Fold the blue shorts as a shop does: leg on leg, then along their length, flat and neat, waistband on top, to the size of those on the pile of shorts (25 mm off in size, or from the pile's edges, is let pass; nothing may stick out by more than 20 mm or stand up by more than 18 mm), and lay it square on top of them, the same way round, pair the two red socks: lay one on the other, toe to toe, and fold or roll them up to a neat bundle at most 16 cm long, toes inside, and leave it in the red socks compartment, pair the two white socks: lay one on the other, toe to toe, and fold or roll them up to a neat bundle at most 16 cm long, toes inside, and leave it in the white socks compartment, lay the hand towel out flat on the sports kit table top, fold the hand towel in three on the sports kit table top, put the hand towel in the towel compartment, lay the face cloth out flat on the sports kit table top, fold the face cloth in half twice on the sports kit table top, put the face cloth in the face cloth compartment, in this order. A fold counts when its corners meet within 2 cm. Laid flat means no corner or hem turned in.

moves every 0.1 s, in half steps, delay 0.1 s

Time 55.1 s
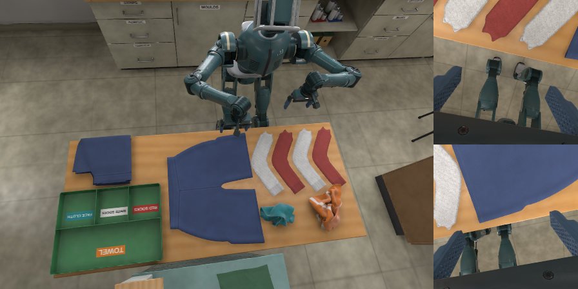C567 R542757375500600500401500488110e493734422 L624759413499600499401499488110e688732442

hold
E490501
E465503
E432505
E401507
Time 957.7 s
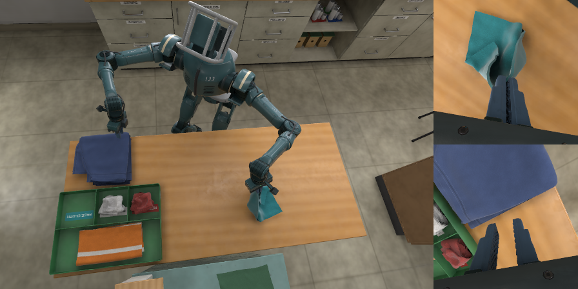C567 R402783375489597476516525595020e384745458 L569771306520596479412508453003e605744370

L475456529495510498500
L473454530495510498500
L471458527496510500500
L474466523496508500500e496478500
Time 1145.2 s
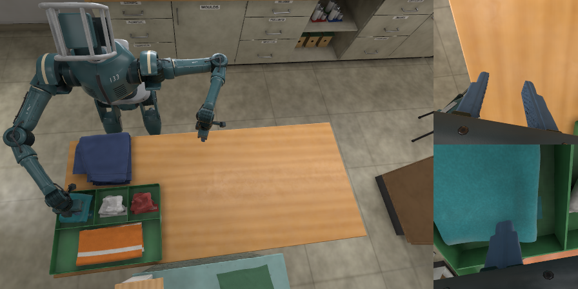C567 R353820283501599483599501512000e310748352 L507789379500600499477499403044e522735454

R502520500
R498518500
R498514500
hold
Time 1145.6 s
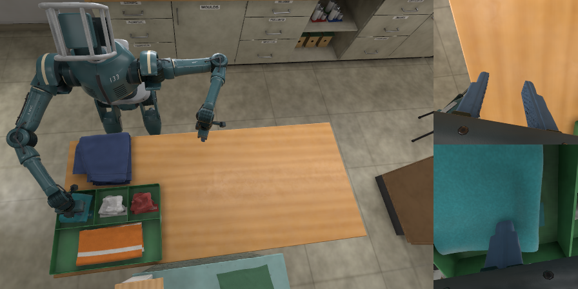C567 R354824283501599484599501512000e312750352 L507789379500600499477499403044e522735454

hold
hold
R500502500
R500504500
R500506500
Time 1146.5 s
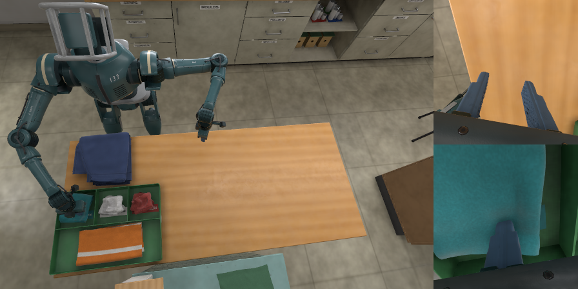C567 R354826283501599484599501512000e313751352 L507789380500600499477499403044e522735454

R500504500
R500506500
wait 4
R504502500
R508504501
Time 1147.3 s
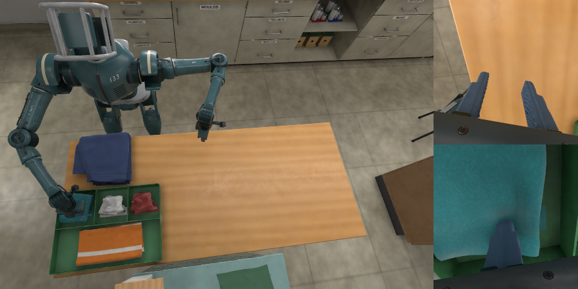C567 R354826283501599484599501512000e313751352 L507789380500600499477499403044e522735454

R510504499
R510504499
R510502501
R510504501
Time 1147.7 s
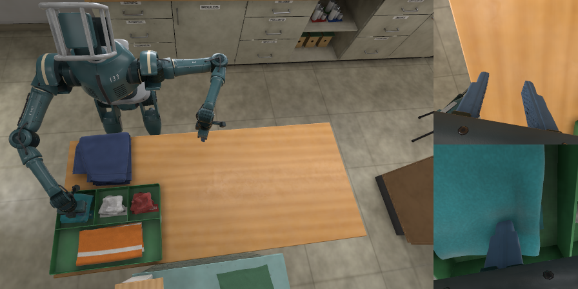C567 R355826283501599484599501512000e314751352 L507789380500600499477499403044e522735454

R510504501
R508504501
hold
hold
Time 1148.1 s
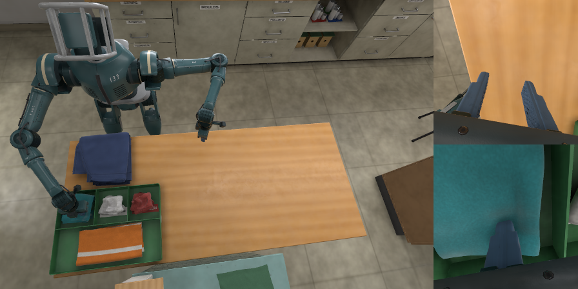C567 R356826283501599484599501512000e315751351 L507789380500600499477499403044e522735454

hold
R502490498
R502480498500500498500
R500472498
R496468498
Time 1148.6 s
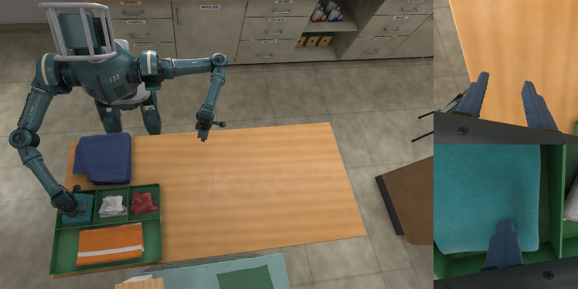C567 R357823282502599484599500512000e315750351 L507789379500600499477499403044e522735454

R491468495498500500500
R483472490496500500500
R471476487496500500500
R464478484496500500500
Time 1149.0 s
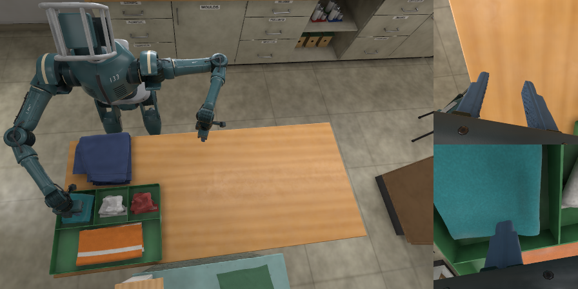C567 R354817281502598482599500512000e312747351 L507789379500600499477499403044e522735454

R462482481496500500500
R462486481496500498500
R462490483496500496500
R461494485497500494500
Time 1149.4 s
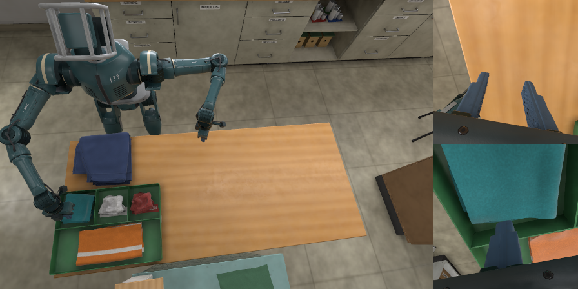C567 R346813277503598480599499512000e307745352 L507789379500600499477499403044e522735454

R465496488499500492500
R463496488499500492500
R463498488499500490500
R463498488499500490500
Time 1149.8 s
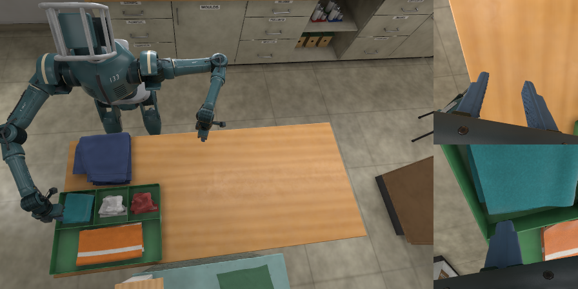C567 R338813275509597478599494512000e303745354 L507789379500600499477499403044e522735454

R465500490499500492500
R467500492499500494500
R473500493499500494500
R479500491499500494500
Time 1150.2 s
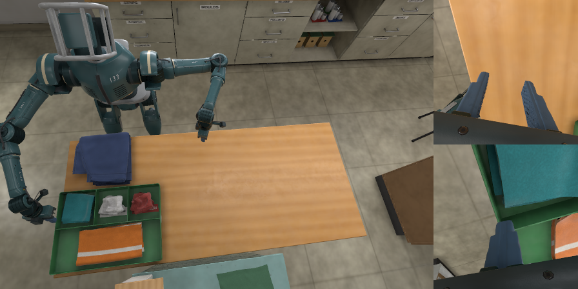C567 R331812273515596478598488512000e300747356 L507789379500600499477499403044e522735454

R489500495
hold
hold
R500500500500500502540
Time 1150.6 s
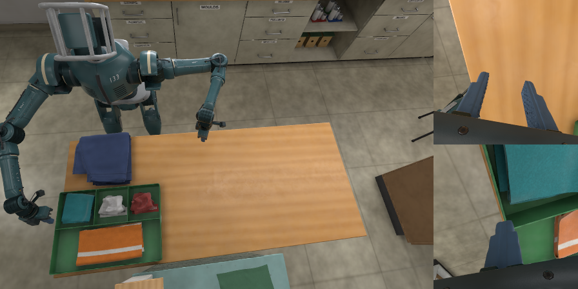C567 R329812272517596477598485512000e299747356 L507789379500600499477499403044e522735454

R500500500500500500540
R500500500500500500540
R500500500500502500540
R500500500500500500540
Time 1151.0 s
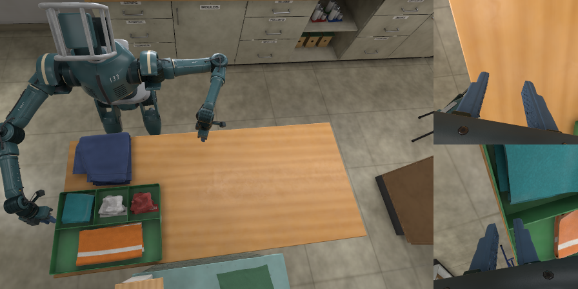C567 R329812272517596477598486512026e299747356 L507789379500600499477499403044e522735454

R500500500500500500540
hold
R500500500
hold
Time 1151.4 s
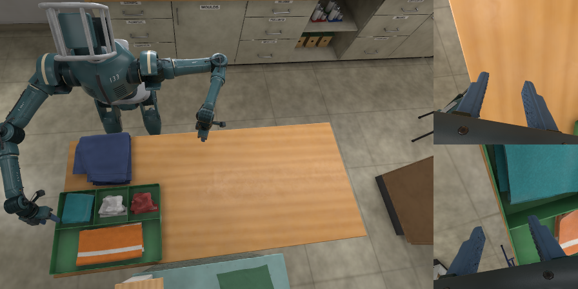C567 R329812272517596477598486512062e299747356 L507789379500600499477499403044e522735454

hold
hold
hold
R497502506502500504460
R497506510503500506460
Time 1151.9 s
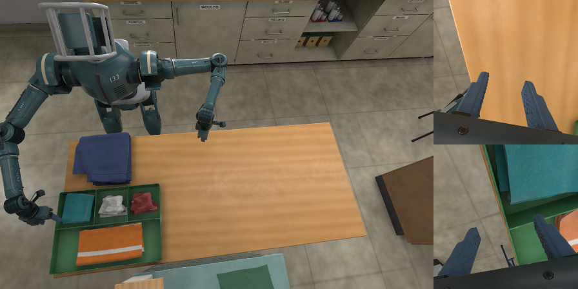C567 R329812272516596477598486512070e299747356 L507789379500600499477499403044e522735454

R494510513503500510460
R494512515503498512460
R494512517504498515500
R496512520505500513500
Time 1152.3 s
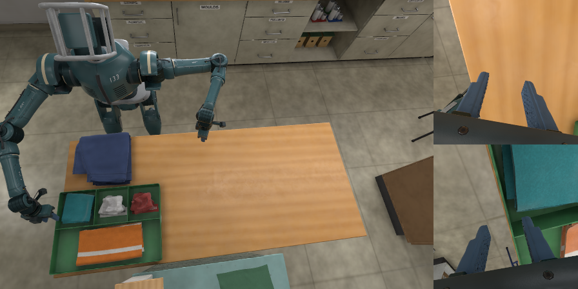C567 R327814275509598480599494512038e299747356 L507789379500600499477499403044e522735454

R496510518505500511500
R495508511503500506500
R499504506502500504500
hold
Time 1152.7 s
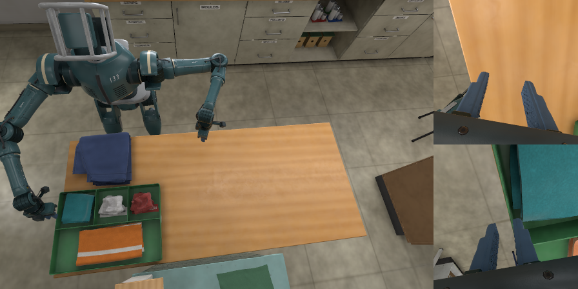C567 R327816278502598482599500512020e298746356 L507789379500600499477499403044e522735454

hold
hold
R500504500
R500508498
R500512498
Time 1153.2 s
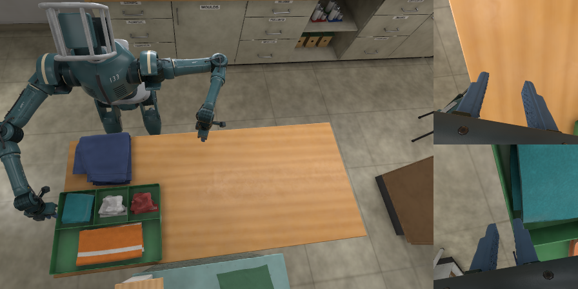C567 R327817278502598482599501512020e298746356 L507789379500600499477499403044e522735454

R500512498
R498512498
R498510498
R500500500
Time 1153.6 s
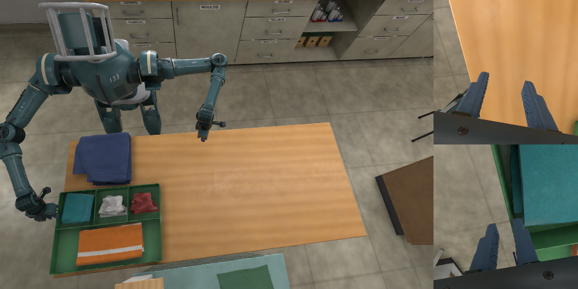C567 R327819278502598482599501512020e300748356 L507789379500600499477499403044e522735454

hold
hold
hold
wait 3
R502502498500500498500
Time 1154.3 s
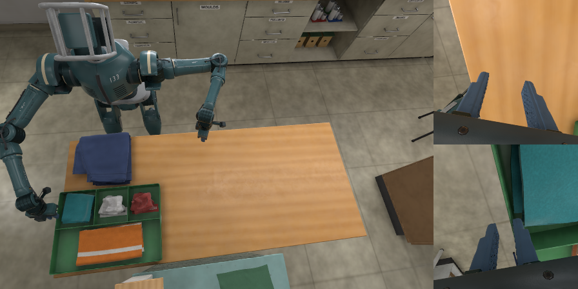C567 R327819278502598482599501512020e299748356 L507789379500600499477499403044e522735454

R504506498
R504510498
R502512500
R500512500
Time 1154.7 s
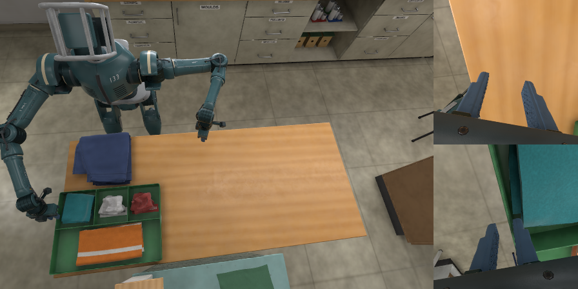C567 R327820277502598482599500512020e300748356 L507789379500600499477499403044e522735454

R500512500
R500512500
R500512500
R498512498
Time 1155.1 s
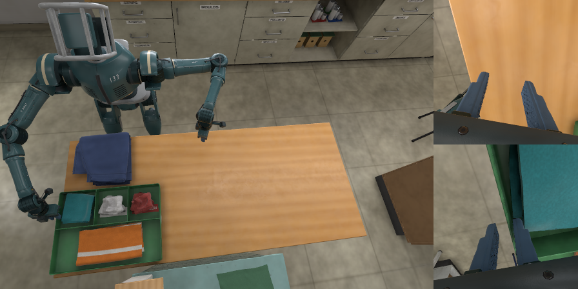C567 R327823277502598483599500512020e301750356 L507789379500600499477499403044e522735454

R498512498
R500512498
R500512500
R500512500
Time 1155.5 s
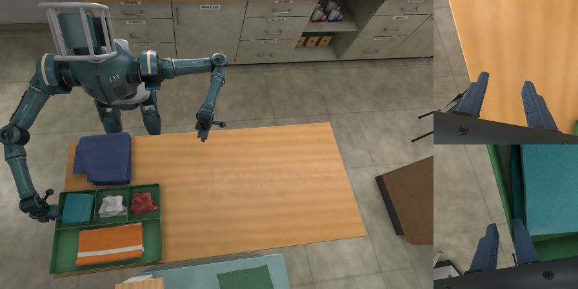C567 R327826277502598483599500512020e302751356 L507789379500600499477499403044e522735454

R500510500
R500504500
hold
hold
R500500500
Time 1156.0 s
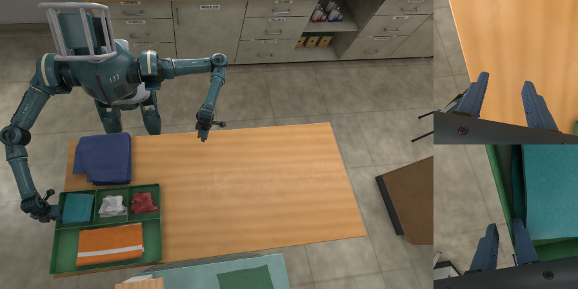C567 R327827277502598483599500512020e303752356 L507789379500600499477499403044e522735454

hold
R500502500
hold
R500504500
hold
R500504500
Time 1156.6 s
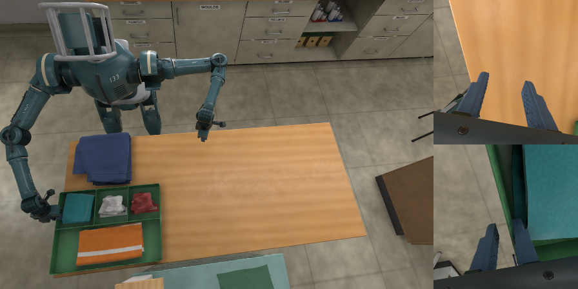C567 R327828277502598483599500512020e303752356 L507789379500600499477499403044e522735454

hold
R500502500
R500502500
hold
R500502500
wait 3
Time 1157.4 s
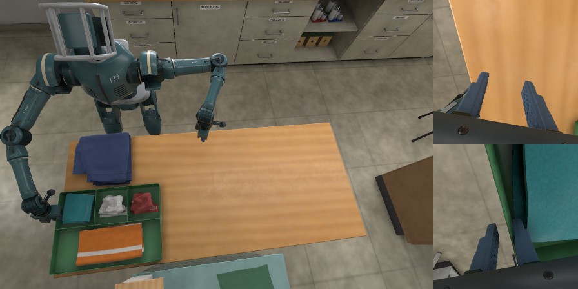C567 R327828277502598482599500512020e303752356 L507789380500600499477499403044e522735454

R500502500
hold
hold
R500502500
R500504500
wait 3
R500502498
R501502494
R501502492
R503504492
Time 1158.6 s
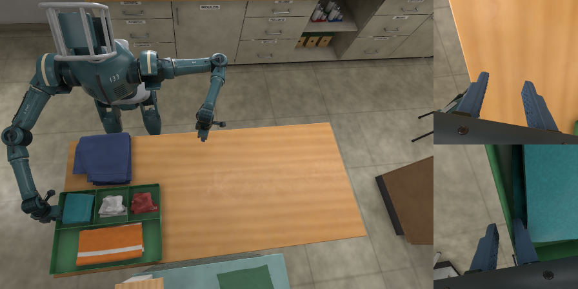C567 R327829276503598483599500512020e304753355 L507789380500600499477499403044e522735454

R503502492
R501502492
R501502492
R501504492
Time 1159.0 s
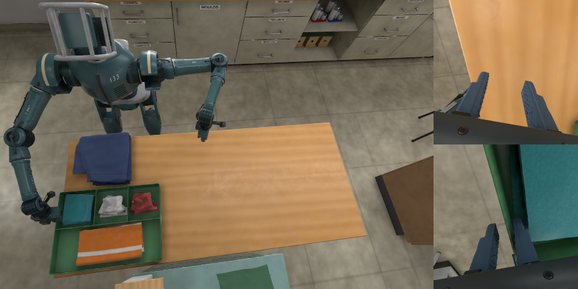C567 R327829275503598483599500512020e307753354 L507789380500600499477499403044e522735454

R503502492
R501502492
R501502492
R503502492
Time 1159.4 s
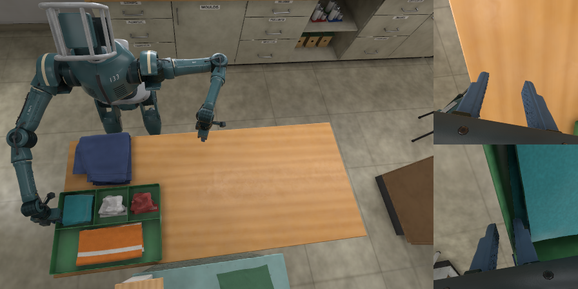C567 R328829273503598483599500512020e309753354 L507789380500600499477499403044e522735454

hold
hold
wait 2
R500504498
R500502496498500500500
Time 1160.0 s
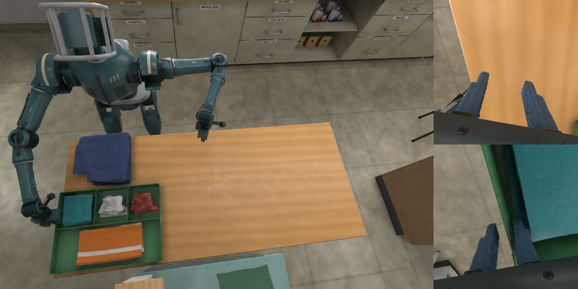C567 R328829273502598483599500512020e311753353 L507789380500600499477499403044e522735454

R501502494496500500500
R501502492496500500500
R501502492496502500500
R501504492496502500500
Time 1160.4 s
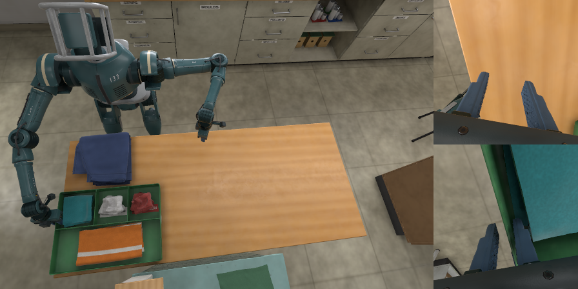C567 R328828271503598481599500512020e311754353 L507789380500600499477499403044e522735454

R501502492494500501500
R501502492
R501502492496500500500
R501502492496500500500
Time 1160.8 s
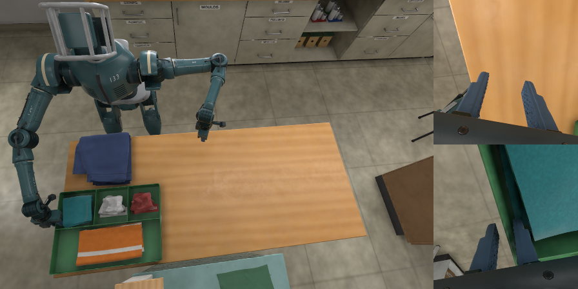C567 R328828270503597477599500512020e311754353 L507789380500600499477499403044e522735454

R501502492494500499500
R501502492
R501502492496500502500
R501502492
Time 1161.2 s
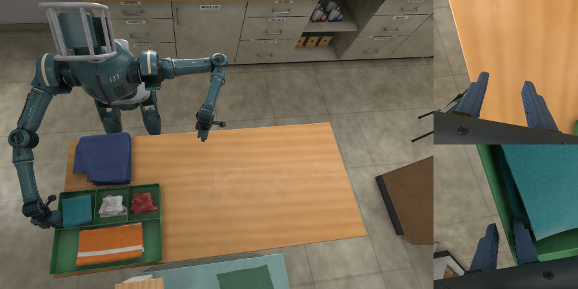C567 R329828268503597474599500512020e311754353 L507789380500600499477499403044e522735454

R501502494498500500500
R500502496498500500500
R500502498498500500500
hold
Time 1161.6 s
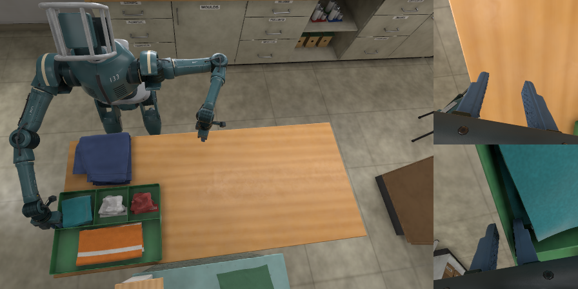C567 R329828267503596473599500512020e311754353 L507789380500600499477499403044e522735454

hold
hold
R500502502
R499502506502500500500
R499504508
